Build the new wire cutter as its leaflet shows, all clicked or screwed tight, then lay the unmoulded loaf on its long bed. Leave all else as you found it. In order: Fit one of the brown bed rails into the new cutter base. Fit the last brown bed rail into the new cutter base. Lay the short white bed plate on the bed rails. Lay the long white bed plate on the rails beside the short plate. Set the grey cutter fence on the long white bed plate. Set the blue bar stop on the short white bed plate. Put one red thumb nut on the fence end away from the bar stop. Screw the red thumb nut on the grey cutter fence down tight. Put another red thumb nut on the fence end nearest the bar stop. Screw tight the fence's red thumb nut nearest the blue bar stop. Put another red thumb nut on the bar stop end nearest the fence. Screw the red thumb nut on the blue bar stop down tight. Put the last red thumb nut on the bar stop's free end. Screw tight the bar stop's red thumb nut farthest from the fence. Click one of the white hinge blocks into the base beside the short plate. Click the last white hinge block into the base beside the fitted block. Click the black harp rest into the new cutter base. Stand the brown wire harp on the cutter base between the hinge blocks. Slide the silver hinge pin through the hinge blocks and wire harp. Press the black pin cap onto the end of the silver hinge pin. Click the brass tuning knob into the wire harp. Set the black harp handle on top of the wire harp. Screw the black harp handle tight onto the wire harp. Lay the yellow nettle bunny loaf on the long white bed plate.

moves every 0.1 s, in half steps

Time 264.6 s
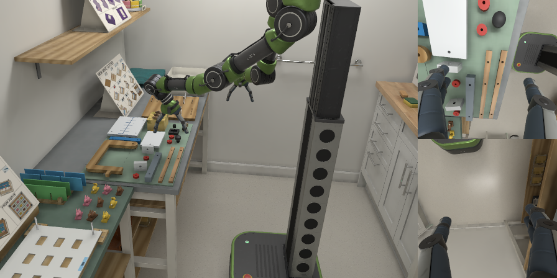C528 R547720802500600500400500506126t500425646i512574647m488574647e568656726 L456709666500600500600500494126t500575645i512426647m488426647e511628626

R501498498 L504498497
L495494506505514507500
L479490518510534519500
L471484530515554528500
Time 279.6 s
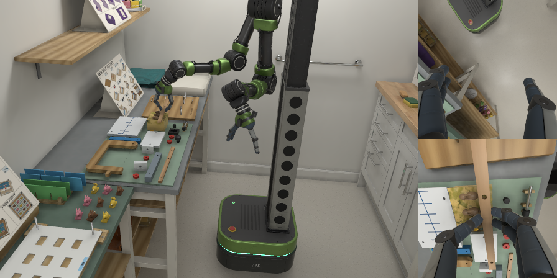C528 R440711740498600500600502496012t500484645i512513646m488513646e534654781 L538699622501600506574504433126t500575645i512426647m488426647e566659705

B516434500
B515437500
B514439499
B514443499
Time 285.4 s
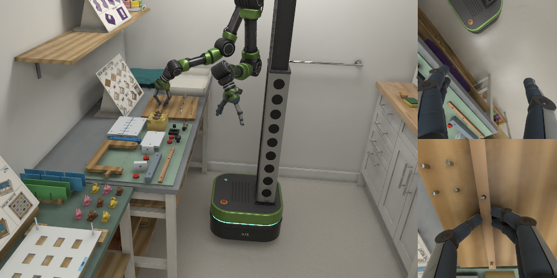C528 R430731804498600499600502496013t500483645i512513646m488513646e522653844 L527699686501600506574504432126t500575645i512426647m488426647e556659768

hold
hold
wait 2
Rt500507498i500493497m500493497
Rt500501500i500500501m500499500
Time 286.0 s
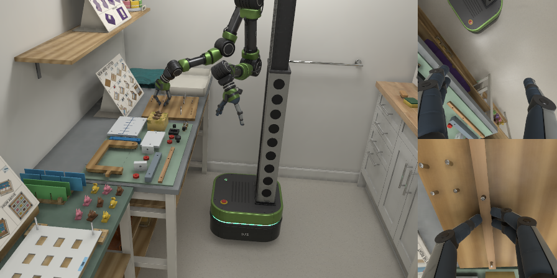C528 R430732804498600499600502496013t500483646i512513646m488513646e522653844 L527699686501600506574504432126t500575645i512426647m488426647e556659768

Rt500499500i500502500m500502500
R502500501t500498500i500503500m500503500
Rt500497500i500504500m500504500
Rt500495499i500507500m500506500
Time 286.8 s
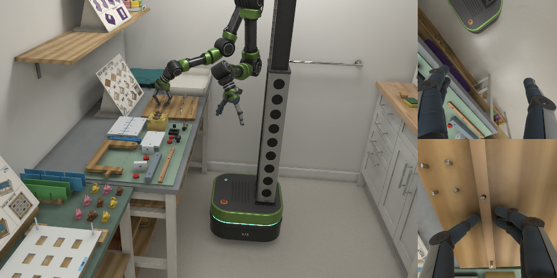C528 R430732804498600499600502496029t500476645i512522646m488521646e522653844 L527699686501600506574504432126t500575645i512426647m488426647e556659768

R504492502
R504482502t500501500
R502462501t500503499i500499500m500499500
R502442501t500509497i500493498m500493498
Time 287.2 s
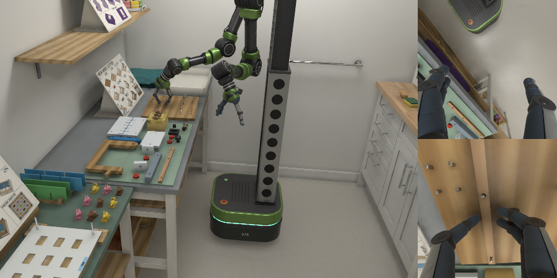C528 R430728804498600499600502496028t500479645i512524647m488523647e523653844 L527699686501600506574504432126t500575645i512426647m488426647e556659768

R502424501t500501500i500496500m500498500
R504410502t500498501
R504412502
R501424503
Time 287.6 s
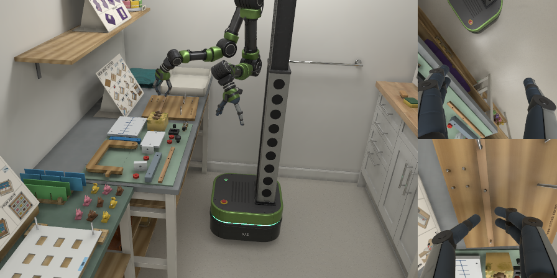C528 R430714804498600499600502496025t500479646i512521647m488521647e525654845 L527699686501600506574504432126t500575645i512426647m488426647e556659768

R501448503
hold
R502488501
hold
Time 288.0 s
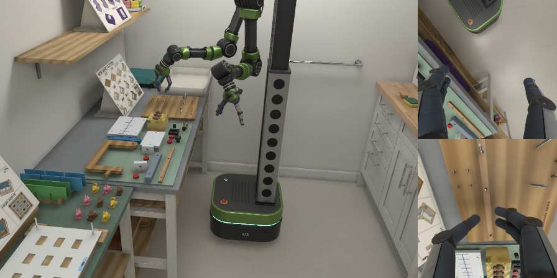C528 R430709804498600499600502496025t500478646i512521647m488521647e525654845 L527699686501600506574504432126t500575645i512426647m488426647e556659768

hold
hold
hold
B499503500
B498509500
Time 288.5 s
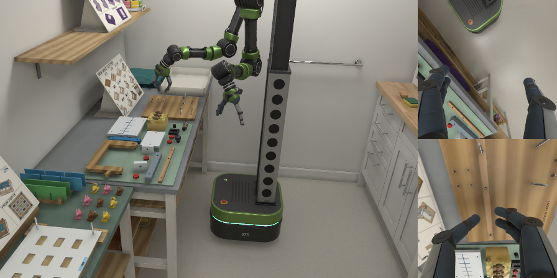C528 R430709804498600499600502496025t500478646i512521647m488521647e525654845 L527699685501600506574503432126t500575645i512426647m488426647e556659768

B497517500
B495524499
B494530499
B492535500
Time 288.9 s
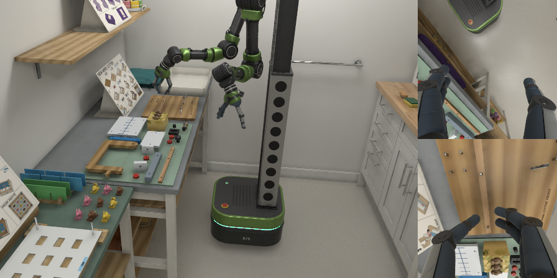C528 R432709793498600499600502496025t500478646i512521647m488521647e526654835 L528699674501600506573503432126t500575645i512426647m488426647e557659758

B491540500
B490546499
B490550499
B489554499
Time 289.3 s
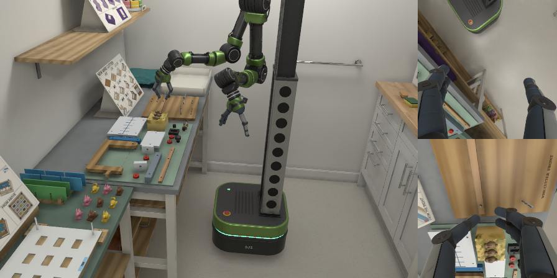C528 R434709772498600499600502496025t500478646i512521647m488521647e529654815 L531699653501600506573504432126t500575645i512426647m488426647e560659738

B488557499
B487561499
B486563499
B486564499
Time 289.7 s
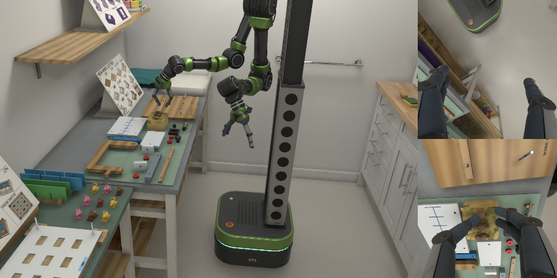C528 R438709745498600499600502495025t500478646i512521647m488521647e533654789 L534699626501600506573504432126t500575645i512426647m488426647e563659711

B486564499
B486564499
B487563499
B487562499
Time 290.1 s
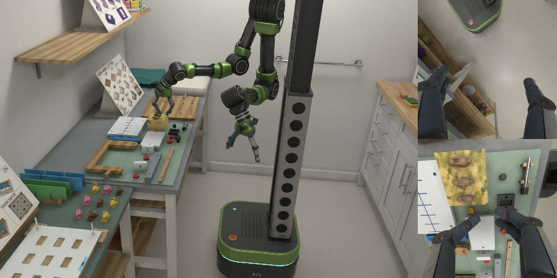C528 R442709716498600499600502495025t500478646i512521647m488521647e536654760 L538699597501600506573504432126t500575645i512426647m488426647e567659683

B487560499
B488557499
B489553499
B490549499
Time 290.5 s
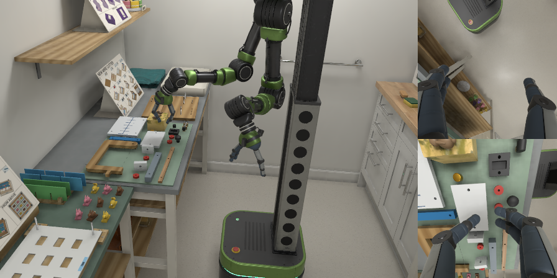C528 R445709692498600499600502495025t500478646i512521647m488521647e540654735 L540699572501600506573504431126t500575645i512426647m488426647e570659657

B490544500
B492539500
B493534500
B494528499
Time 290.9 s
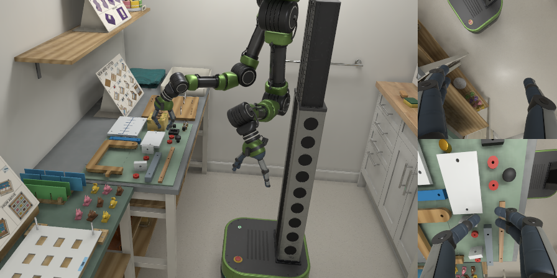C528 R447709675498600499600502495025t500478646i512521647m488521647e542654717 L542699555501600506573504431126t500575645i512426647m488426647e572659639

B495521499
B497515500
B498508500
hold
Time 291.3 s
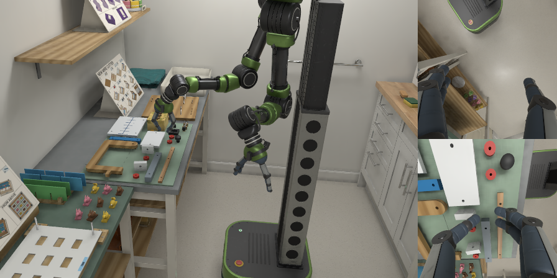C528 R448709670498600499600502494025t500478646i512521647m488521647e543654710 L543699550501600506572504431126t500575645i512426647m488426647e573659632

hold
hold
hold
hold
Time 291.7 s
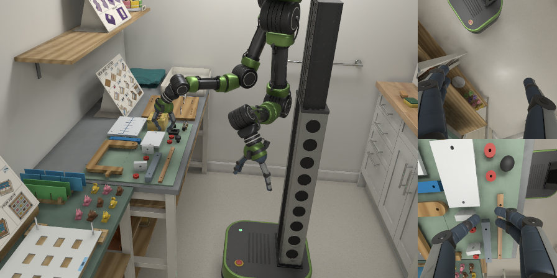C528 R448709670498600499600502494025t500478646i512521647m488521647e543654710 L543699551501600506572504431126t500575645i512426647m488426647e573659632

R510512485
R518528473501502498500
R530546459
R535556450502504496500
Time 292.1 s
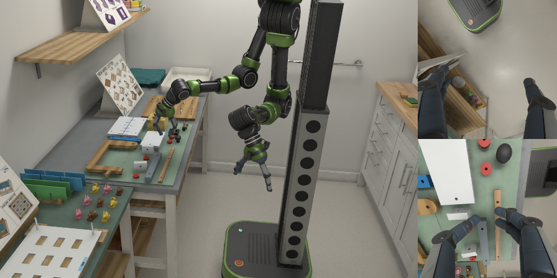C528 R451714665499600499600501494025t500478646i512521647m488521647e543654709 L543699550501600506572504431126t500575645i512426647m488426647e573659632

R537558447
R533554450499504497500
R527544460499502497500
R521532473
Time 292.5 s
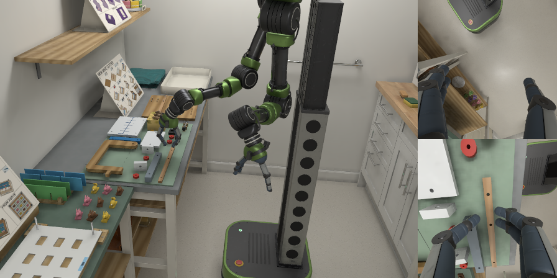C528 R456723657501600500600499492025t500478646i512521647m488521647e543653705 L543699550501600506572504431126t500575645i512426647m488426647e573659632

R513518484
hold
L503498504
hold
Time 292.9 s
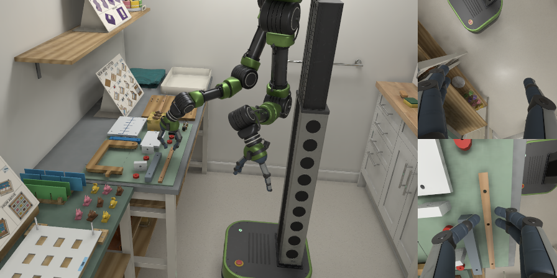C528 R456725656501600500600499492025t500478646i512521647m488521647e543653704 L543699550501600506572504431126t500575645i512426647m488426647e573659632

hold
hold
R504518502
R503536504
R503546504500502500500
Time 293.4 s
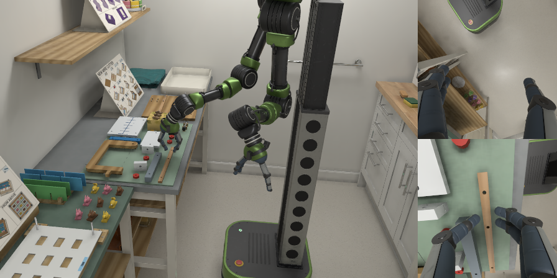C528 R457729656501600500600499492025t500478646i512521647m488521647e542653703 L543699550501600506572504431126t500575645i512426647m488426647e573659632

R501544503
R501536503
R502526501500500500500
R504514502
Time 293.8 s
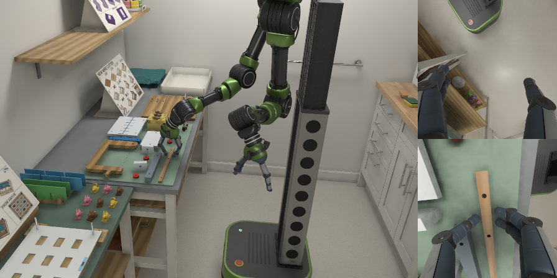C528 R456735656501600500600499491025t500479646i512521647m488521647e540652702 L543699550501600506572504431126t500575645i512426647m488426647e573659632

R504506502
Rt500499500
Rt500504500i500496500m500495500
Rt500505500i500495500
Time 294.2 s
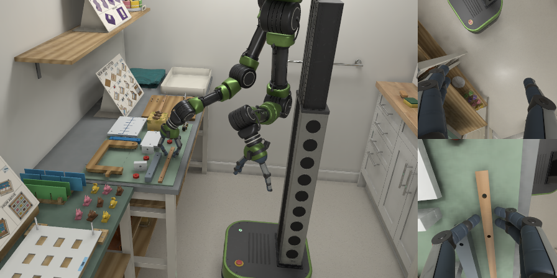C528 R456735656501600500600499491023t500479646i512519647m488519647e540651702 L543699550501600506572504431126t500575645i512426647m488426647e573659632

Ri500495500m500494500
Rt500505500i500495500m500494500
R505504503t500505500i500495500m500494500
Rt500501500i500495500m500499500
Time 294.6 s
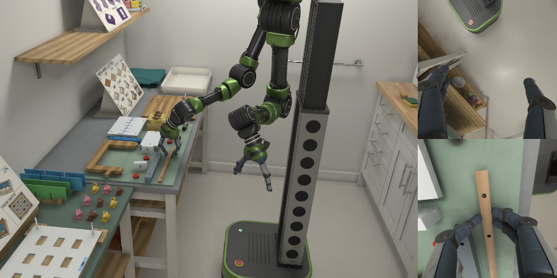C528 R456735656500600500600500491015t500482646i512515647m488515648e540651702 L543699550501600506572504431126t500575645i512426647m488426647e573659632

Rt500503499i500498499m500497499
Rt500506498i500497498m500495498
Rt500507497i500497498
Ri500496499m500495498
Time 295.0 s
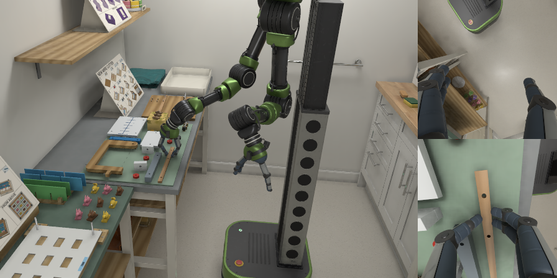C528 R456735656501600500600499491014t500483645i512514646m488514647e540651702 L543699550501600506572504431126t500575645i512426647m488426647e573659632

Ri500496499
hold
hold
R508500502
R512498502
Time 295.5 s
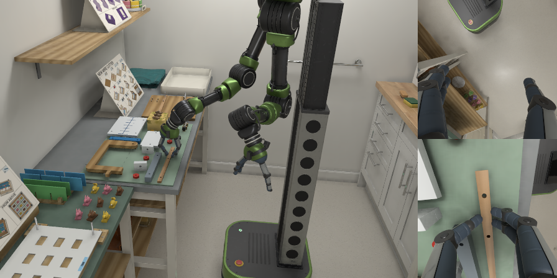C528 R456735656501600500600499491014t500483645i512514647m488514647e540651702 L543699550501600506572504431126t500575645i512426647m488426647e573659632

R526498502
R536498501
R546498499
R548498498
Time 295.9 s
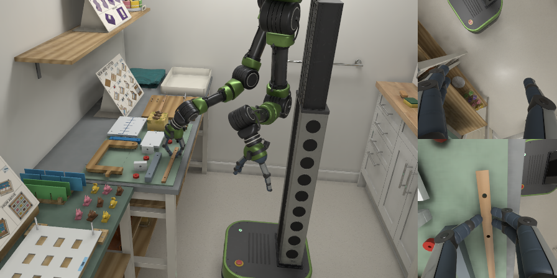C528 R462735655501600500600499491014t500483645i512514647m488514647e544653704 L543699550501600506572504431126t500575645i512426647m488426647e573659632

R547498497
R541498499
R528498499
hold
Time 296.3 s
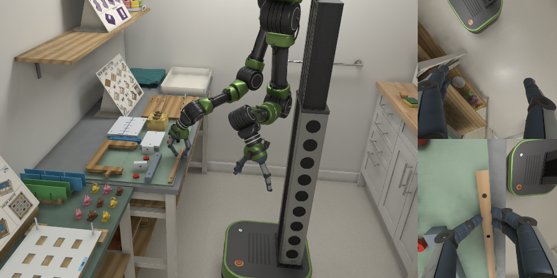C528 R468735655501600500600499491014t500483645i512514647m488514647e549655706 L543699550501600506572504431126t500575645i512426647m488426647e573659632

hold
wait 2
Rt500503499i500498499m500498499
Rt500499500i500499500m500499500
Rt500498500i500502500m500501500
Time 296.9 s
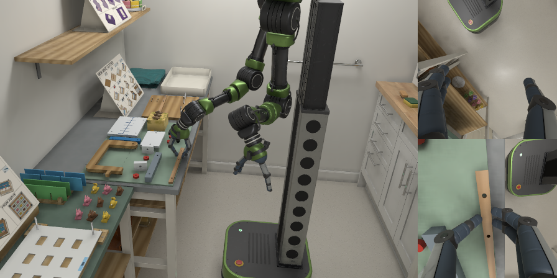C528 R468735655501600500600499491016t500482645i512515647m488514647e550656706 L543699550501600506572504431126t500575645i512426647m488426647e573659632

Rt500497500i500503500m500503500
Rt500497500i500504500m500504500
Rt500497500i500504500m500504500
Rt500499500i500504500m500505500
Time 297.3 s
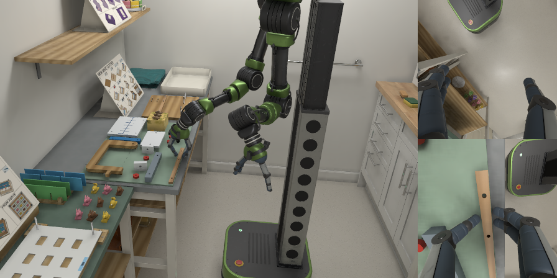C528 R468735655501600500600499491023t500478645i512519647m488518647e550656706 L543699550501600506572504431126t500575645i512426647m488426647e573659632

hold
R504490502m500502500
R504476502
R504462502t500499500
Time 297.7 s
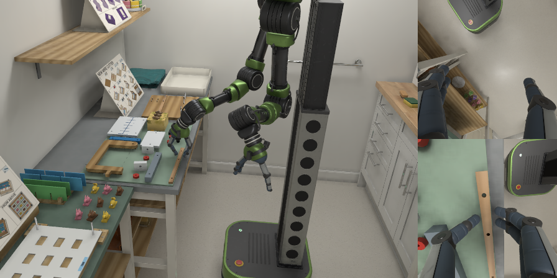C528 R468732655501600500600499491025t500478645i512521647m488521647e550656707 L543699550501600506572504431126t500575645i512426647m488426647e573659632

R502452501
R502456501
hold
R502486501
